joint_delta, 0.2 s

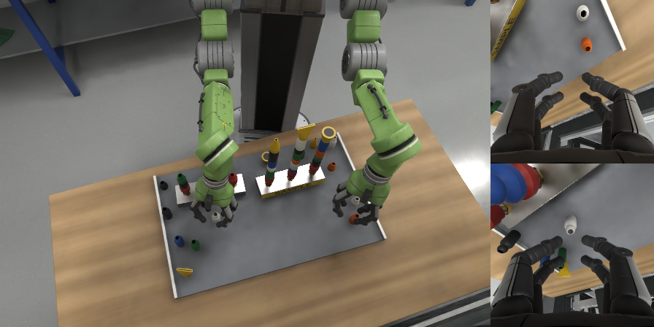R joints -7 4 45 58 138 113 72, 612 -152 89, 27 -6 -96, 22 98 0, 28, tips 18 -22 146, 18 22 146, -18 22 147, -18 -22 147. L joints 3 -2 58 58 50 -125 -70, 588 199 137, 23 -10 -97, 37 93 0, 28, tips 18 22 146, 18 -22 147, -18 -22 146, -18 21 146. Torso joints 759. Base. Camera 902 -55 992, -45 -3 -89, -8 100 1

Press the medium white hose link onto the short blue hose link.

R501500500500500500499499t500500500i500500500m500500500r500500500 L536492454520473560426501t500501500i500500500m500500500r500500499 B500500500
